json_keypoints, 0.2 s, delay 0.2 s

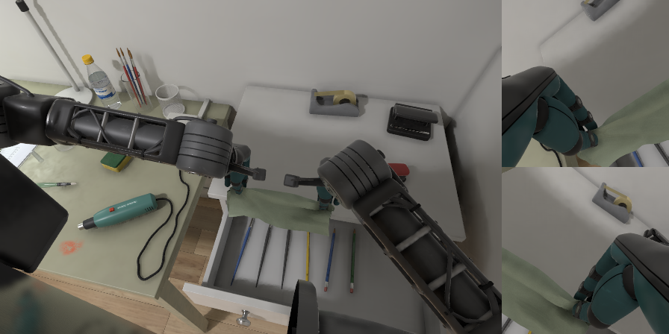R 400 -206 980, -12 1 -99, 99 0 -12, 0, tips 15 33 124, 19 47 124, 4 46 125, -13 47 122. L 398 -28 984, -13 0 -99, -99 0 13, 0, tips 16 -37 125, 22 -52 126, 4 -49 126, -13 -47 122. Base. Camera 70 -158 1523, 57 17 -80, 22 -97 -5
{"right": {"points": [415.1, -207.8, 1099.5, 390.3, -206.5, 981.7, 410.2, -206.5, 979.2], "thumb": [14.9, 32.7, 123.9], "index": [19.5, 47.0, 124.4], "middle": [3.6, 45.7, 125.1], "ring": [-12.5, 46.7, 121.5]}, "left": {"points": [414.2, -28.4, 1103.2, 388.3, -28.4, 985.6, 408.1, -28.4, 982.9], "thumb": [15.5, -37.0, 124.7], "index": [21.5, -51.7, 126.0], "middle": [4.2, -49.2, 126.3], "ring": [-12.6, -47.3, 122.0]}, "base": [0.0, 0.0, 0.000]}

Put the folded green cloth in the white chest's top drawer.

{"right": {"points": [350.9, -214.7, 1062.7, 319.0, -213.5, 946.6, 338.6, -213.5, 942.9], "thumb": [16.7, 45.4, 120.7], "index": [19.8, 39.5, 121.3], "middle": [4.2, 42.2, 123.3], "ring": [-12.5, 47.3, 121.5]}, "left": {"points": [349.7, -36.0, 1067.1, 316.3, -35.7, 951.4, 335.9, -35.7, 947.5], "thumb": [16.2, -53.1, 119.1], "index": [20.7, -42.1, 121.9], "middle": [4.7, -42.8, 123.2], "ring": [-12.6, -47.2, 122.0]}, "base": [-0.1, 0.0, 0.000]}
